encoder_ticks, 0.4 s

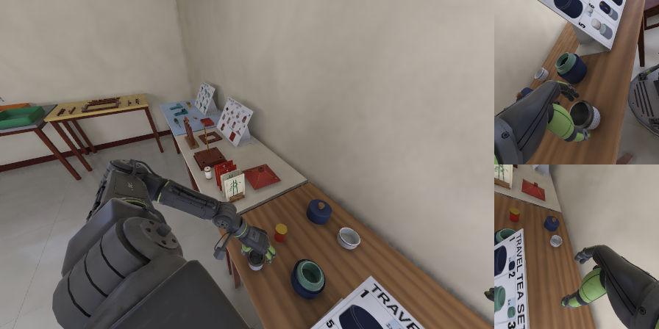R joints 81 74 -68 128 -98 67 -158, 414 -226 333, 3 1 -100, 83 55 3, 83, tips 15 -2 125, 24 95 126, 7 96 126, -10 40 66, -22 39 59. L joints 27 77 -70 125 59 -27 -11, 299 222 64, 3 -1 -100, -50 87 -3, 71, tips 15 -4 125, 24 -90 125, 6 -90 125, -10 -40 66, -22 -39 60. Torso joints 472. Base. Camera 84 61 693, 57 55 -61, 70 -72 0
2970,2886,1279,3504,934,2806,251,83,15,-2,125,24,95,126,7,96,126,-10,40,66,-22,39,59,2357,2921,1250,3469,2724,1745,1923,71,15,-4,125,24,-90,125,6,-90,125,-10,-40,66,-22,-39,60,472,0,0,2048

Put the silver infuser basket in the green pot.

2970,2886,1279,3506,931,2808,258,83,15,-3,125,24,96,126,7,96,126,-10,40,66,-21,39,59,2357,2922,1251,3470,2723,1745,1924,62,15,-8,125,24,-85,125,6,-85,125,-10,-40,67,-21,-39,59,472,0,0,2048
